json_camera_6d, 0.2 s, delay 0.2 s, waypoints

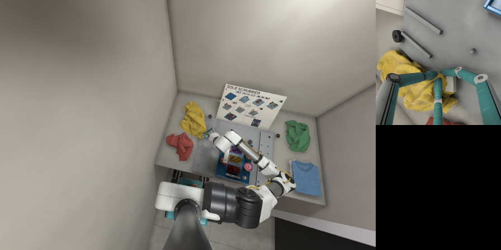R 146 64 1156, -20 -18 96, -33 94 11, 6, tips 0 -8 200, 12 8 202, -5 2 196. Base. Camera 1901, 0 -40 -91
{"arm": {"position": [0.146, 0.064, 1.156], "rotation": [0.920, 0.300, 0.253, -0.335, 0.936, 0.106], "gripper": 0.006, "thumb": [0.000, -0.008, 0.200], "index": [0.012, 0.008, 0.202], "middle": [-0.005, 0.002, 0.196]}, "base": [0.000, 0.000, 0.000]}

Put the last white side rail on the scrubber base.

{"arm": {"position": [0.146, 0.067, 1.160], "rotation": [0.949, 0.264, 0.171, -0.287, 0.949, 0.130], "gripper": 0.000, "thumb": [0.000, 0.000, 0.197], "index": [0.011, 0.008, 0.202], "middle": [0.003, -0.001, 0.194]}, "base": [0.000, 0.000, 0.000]}
